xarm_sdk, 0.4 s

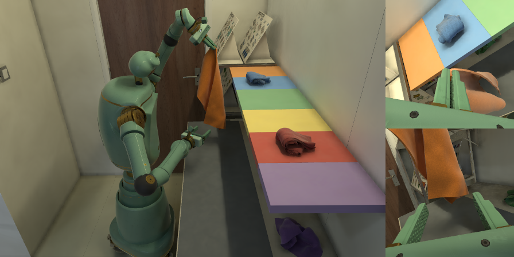R 409 -68 1020, 55 84 3, 84 -55 0, 70. L 474 88 1423, 71 5 -71, -53 -63 -57, 3. Base. Camera 396 -1387 1767, -3 87 -49, 100 1 -3
right.set_servo_cartesian([409.3, -68.1, 1020.1, 3.9, -88.3, -127.0])
right.set_gripper_position(541)
left.set_servo_cartesian([474.2, 88.1, 1423.4, -141.0, -24.9, -58.7])
left.set_gripper_position(21)
base.move(0.0, 0.0, 0.0)

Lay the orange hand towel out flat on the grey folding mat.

right.set_servo_cartesian([410.3, -59.0, 1019.2, -0.1, -88.8, -125.3])
left.set_servo_cartesian([477.1, 94.8, 1423.2, -140.6, -24.7, -50.9])
left.set_gripper_position(25)
